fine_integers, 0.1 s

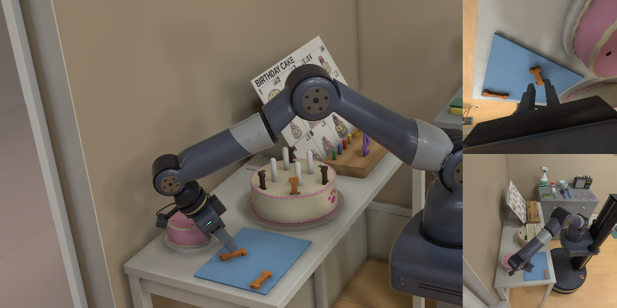R 483 283 884, -32 -36 -87, 75 -66 0, 21. Base. Camera -323 1450 1740, 50 -76 -41, -85 -51 -11
48297,28302,88399,26063,11700,-6771,2137,0,0,0

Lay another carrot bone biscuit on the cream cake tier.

48326,28307,87309,26063,11700,-6770,2137,1,-5,0
